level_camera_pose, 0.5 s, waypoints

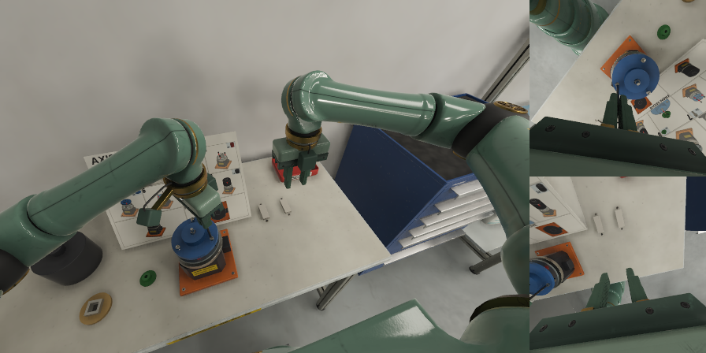R 75 370 343, 0 100 0, 96 0 29, 30. L -133 394 245, 1 100 1, -75 0 66, 4. Base. Camera 630, 0 72 70, 100 0 0
R519592336500600500596500529030 L467599311501600501425500566004 B500500500

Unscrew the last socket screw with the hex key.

R519593336 L467600311501600501424500566000 B500499500
